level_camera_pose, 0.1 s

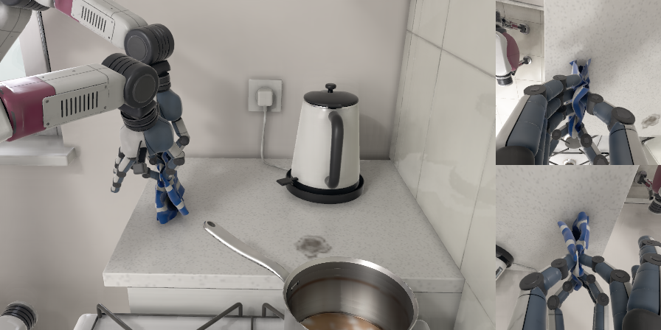R -170 396 830, 7 90 43, -99 11 -6, 3, tips 0 -13 144, 23 86 141, 0 8 145, -23 86 141. L -170 396 905, 7 100 -1, 100 -7 5, 1, tips 0 9 143, 23 -6 145, 0 -10 147, -23 -6 145. Camera 1416, 0 41 91, 100 0 0
R457599457507590543401511494003t500500500i500500500m500500500r500500500 L458599476507600499600493505001t500500500i500500500m500500500r500500500

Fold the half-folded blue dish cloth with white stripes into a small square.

R454597458493590544400497491000t500504499i500499500m500495498r500499500 L454597476492600500600508505000t500495498m500506498
